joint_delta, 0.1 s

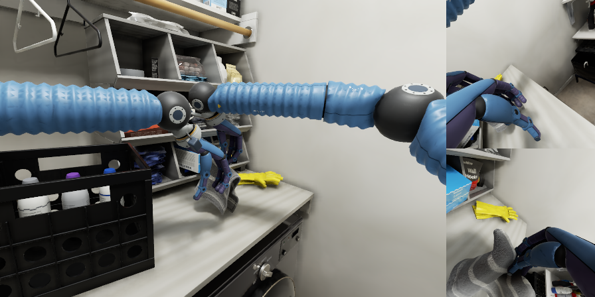R joints 115 -2 -101 69 -95 109 -62, 768 171 203, 0 0 -100, 57 -82 0, 3, tips 14 29 145, 23 47 143, 6 47 143, -10 37 135. L joints 134 59 -117 122 108 -52 9, 581 211 173, 0 0 -100, -64 77 0, 58, tips 15 -5 144, 23 -78 142, 6 -78 142, -10 -79 138. Torso joints 460. Camera 26 175 432, 97 1 -24, 2 -100 5

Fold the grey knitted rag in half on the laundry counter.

R492509492509496490503497t504541492i494478488m499488493r500500499 L500499500500500500501499t500499500i500500500m500500500r500500500
